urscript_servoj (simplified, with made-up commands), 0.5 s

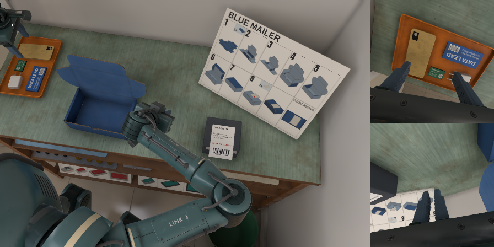R joints 75 44 -93 121 33 -80 86, 492 -147 129, 64 -3 -77, 4 100 -1, 10. L joints 101 61 -120 76 -81 69 -53, 508 454 112, 5 1 -100, -91 -42 -5, 82. Torso joints 416. Base. Camera 146 -380 984, 36 17 -92, 44 -90 1
right: servoj([1.3035, 0.7605, -1.6292, 2.1065, 0.5767, -1.3904, 1.5045])
right: rq_move(232)
left: servoj([1.7557, 1.0664, -2.0901, 1.3269, -1.4096, 1.2007, -0.9240])
left: rq_move(65)
set_torso([0.416])
set_base([0.000, 0.000, 0.0000])

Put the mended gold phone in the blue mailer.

right: servoj([1.3033, 0.7611, -1.6293, 2.1075, 0.5761, -1.3901, 1.5048])
left: servoj([1.5140, 0.8443, -2.0301, 0.8631, -1.2566, 1.1682, -1.2369])
left: rq_move(61)
